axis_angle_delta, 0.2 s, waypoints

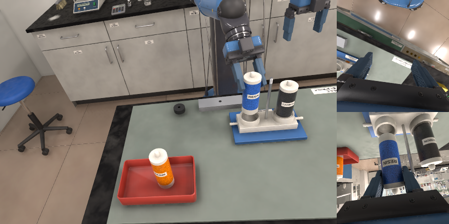R 672 -263 178, 78 -9 -62, 12 99 0, 46. L 519 -12 196, 0 0 -100, 0 100 0, 94. Camera 1149 -540 594, -74 7 -67, 24 96 -17

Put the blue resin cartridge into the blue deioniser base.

right position: 0.0 0.0 -0.1; rotation: -0.38 -0.92 0.08 0.1; gripper: 3.6
left position: 0.0 0.0 0.0
